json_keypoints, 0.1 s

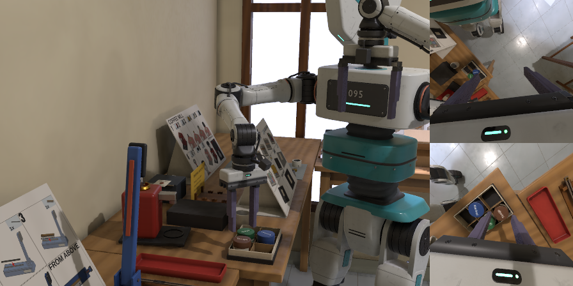R 525 -113 897, 0 0 -100, 96 -27 0, 57. L 345 142 1232, 0 0 -100, 0 100 0, 128. Base. Camera 1550 780 1457, -69 -68 -23, -70 71 1
{"right": {"points": [524.5, -113.4, 1016.5, 487.5, -102.9, 896.4, 562.1, -123.5, 896.6]}, "left": {"points": [345.0, 141.7, 1352.3, 344.9, 215.6, 1232.2, 345.0, 67.6, 1232.4]}, "base": [0.0, 0.0, 0.000]}

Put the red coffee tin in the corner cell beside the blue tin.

{"right": {"points": [524.9, -113.1, 1025.5, 487.6, -102.9, 905.5, 562.1, -123.5, 905.5]}, "left": {"points": [345.0, 141.8, 1352.3, 344.9, 215.7, 1232.2, 345.1, 67.7, 1232.4]}}
